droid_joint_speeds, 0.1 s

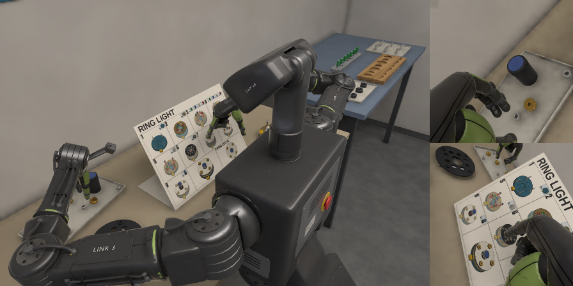R joints 91 86 -68 137 102 -68 9, 328 -231 1040, 0 2 -100, 71 71 1, 72, tips 15 -12 123, 15 105 124, 7 44 75, -10 40 66, -21 39 60. L joints 79 40 -75 92 60 -67 37, 590 158 939, -1 0 -100, -96 27 1, 28, tips 15 -25 124, 23 -68 125, 7 -68 125, -10 -40 66, -21 -39 60. Torso joints 388. Base. Camera -198 521 1614, 50 -66 -55, -80 -59 -2

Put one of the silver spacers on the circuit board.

[0.00, 0.00, 0.00, 0.00, 0.00, 0.00, 0.00, 0.25, 0.000, 0.000, 0.000, 0.000, 0.000, 0.000, 0.000, 0.000, 0.000, 0.000, 0.000, 0.000, 0.000, 0.000, 0.000, -0.09, -0.22, -0.03, -0.46, -0.07, 0.16, -0.13, 0.70, 0.000, 0.000, 0.000, 0.000, 0.000, 0.000, 0.000, 0.000, 0.000, 0.000, 0.000, 0.000, 0.000, 0.000, 0.000, 0.000, 0.000, 0.000, 0.00]
